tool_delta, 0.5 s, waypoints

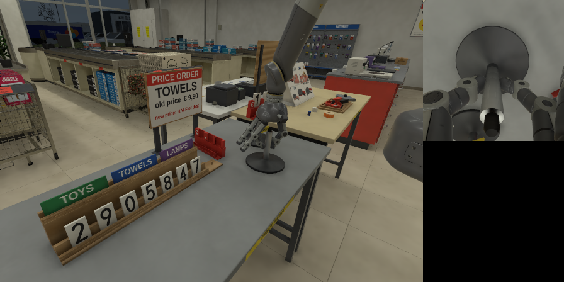R 233 378 779, 0 100 0, -99 0 -13, 17, tips 0 -23 175, 30 107 171, 0 17 176, -30 107 171. Base. Camera 1289, 1 43 90, 100 -2 0

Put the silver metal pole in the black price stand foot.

R498499501500499624485t500522491i500501500m500466483r500501500
